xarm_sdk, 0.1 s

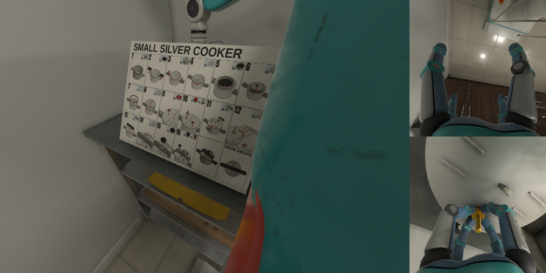R 437 -581 128, 0 -1 -100, 16 99 -1, 16, tips 0 -14 121, 15 0 121, 0 15 121, -13 0 122. L 301 297 156, 0 0 -100, -50 -87 0, 126, tips 0 73 123, 73 0 123, 0 -73 123, -73 0 123. Base. Head -60 38. Camera 120 -75 291, 39 -68 -62, -87 -50 0
right.set_servo_cartesian([436.6, -581.5, 128.0, -179.7, 0.3, 170.8])
right.set_gripper_position(105)
right.move_thumb(0.0, -14.4, 121.3)
right.move_index(15.5, 0.0, 121.4)
right.move_middle(0.0, 14.5, 121.5)
right.move_ring(-13.4, 0.0, 121.6)
left.set_servo_cartesian([301.4, 297.2, 155.8, -179.9, 0.1, -30.0])
left.set_gripper_position(850)
left.move_thumb(0.0, 72.7, 123.1)
left.move_index(72.8, 0.0, 123.1)
left.move_middle(0.0, -72.8, 123.1)
left.move_ring(-72.8, 0.0, 123.1)
base.move(0.0, 0.0, 0.0)
head.move(-59.9, 38.0)

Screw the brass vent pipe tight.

right.set_servo_cartesian([436.4, -579.8, 129.7, -179.7, 0.2, 169.0])
right.set_gripper_position(4)
right.move_thumb(1.0, 9.2, 104.6)
right.move_index(-19.5, -1.0, 92.4)
right.move_middle(2.0, -17.5, 96.5)
right.move_ring(19.6, -1.0, 95.6)
left.set_servo_cartesian([301.0, 297.7, 155.8, -179.9, 0.1, -30.0])
head.move(-59.8, 38.0)
